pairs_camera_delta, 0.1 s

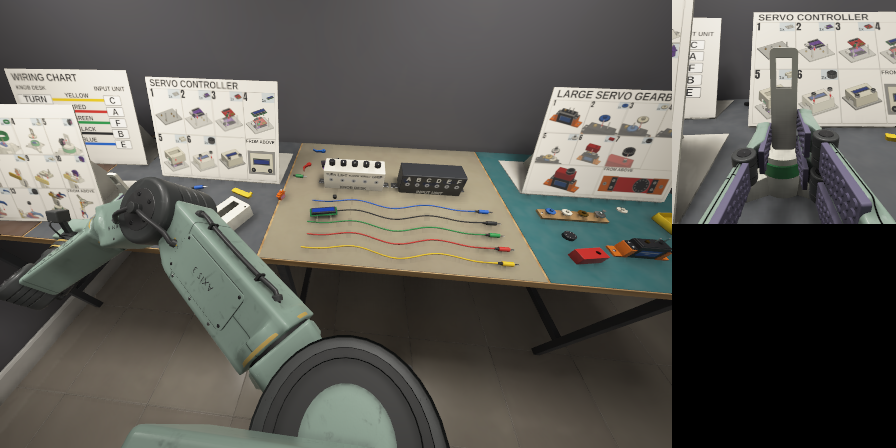R -548 -62 591, 10 -74 66, 99 8 -6, 21. Base. Camera 481, 0 -67 -75

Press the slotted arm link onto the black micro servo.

position x=+0 y=-3 z=+3 rotation rx=-0.2 ry=+0.1 rz=-0.1 grip=-21 | base forward=+0 left=+0 turn_left=+0.0
